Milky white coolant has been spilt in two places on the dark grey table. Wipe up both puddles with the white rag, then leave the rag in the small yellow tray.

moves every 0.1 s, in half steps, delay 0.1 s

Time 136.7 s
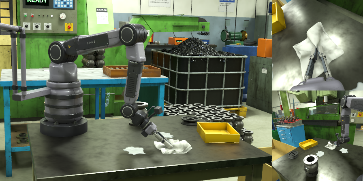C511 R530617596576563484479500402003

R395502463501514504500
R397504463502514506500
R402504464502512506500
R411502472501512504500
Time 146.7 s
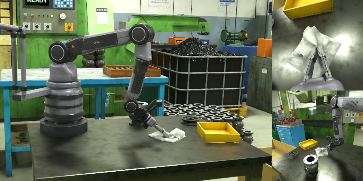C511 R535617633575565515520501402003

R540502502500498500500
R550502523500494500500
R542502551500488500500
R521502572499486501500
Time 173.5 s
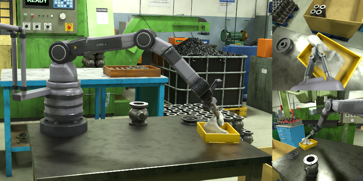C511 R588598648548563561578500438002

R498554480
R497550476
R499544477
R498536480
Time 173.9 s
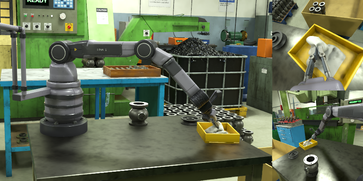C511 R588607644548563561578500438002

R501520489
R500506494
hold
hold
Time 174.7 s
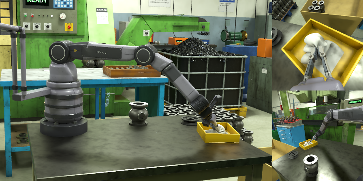C511 R588611642548563561578500438006

hold
hold
hold
hold
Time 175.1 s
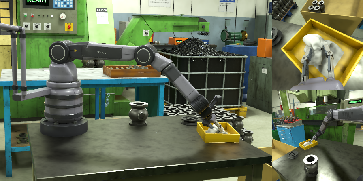C511 R588611642548563561578500438037

hold
R500498500500500500513
R500484500
R500466500500500500533
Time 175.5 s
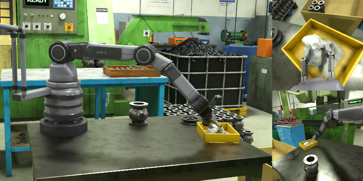C511 R588610642548563561578500438043

R496448496
R492436491500500500523
R485426484
R481426479
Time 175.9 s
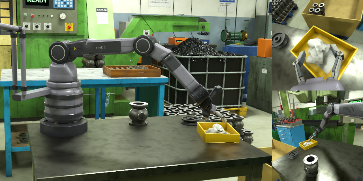C511 R587599641548563561578500438071

R480434475
R480446478
R483458481
R487470485
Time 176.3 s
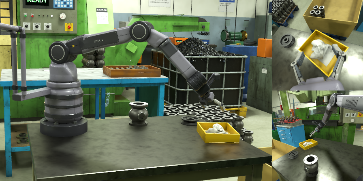C511 R583585636549563561578500438073

hold
R497496497
hold
hold
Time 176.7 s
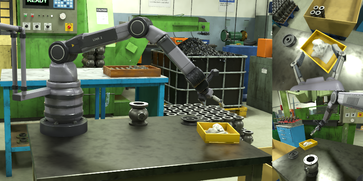C511 R582583634548563561578500438073

hold
hold
hold
hold
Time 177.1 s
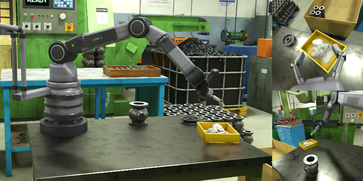C511 R582583634548563561578500438073

hold
hold
hold
hold
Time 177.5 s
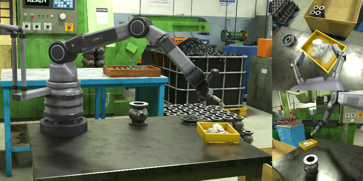C511 R582583634548563561578500438073

hold
hold
hold
hold
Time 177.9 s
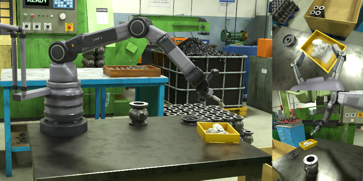C511 R582583634548563561578500438073

done
